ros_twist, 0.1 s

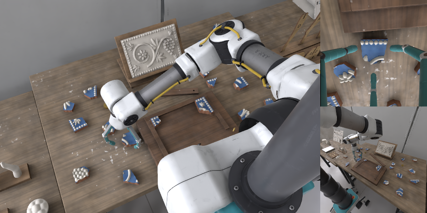R 422 98 24, 0 0 -100, -86 51 0, 87, tips 0 -50 200, 43 25 199, -43 25 199. Base. Camera -75 159 997, 50 -21 -84, -38 -93 0

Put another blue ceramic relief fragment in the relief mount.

twist: {linear: {x: -0.002, y: -0.001, z: -0.011}, angular: {x: 0.00, y: 0.00, z: 0.00}}
gripper: {position: 0.088}
thumb: {thumb_x: 0.000, thumb_y: 0.000, thumb_z: 0.000}
index: {index_x: 0.000, index_y: 0.000, index_z: 0.000}
middle: {middle_x: 0.000, middle_y: 0.000, middle_z: 0.000}
cmd_vel: {linear: {x: 0.000, y: 0.000}, angular: {z: 0.00}}
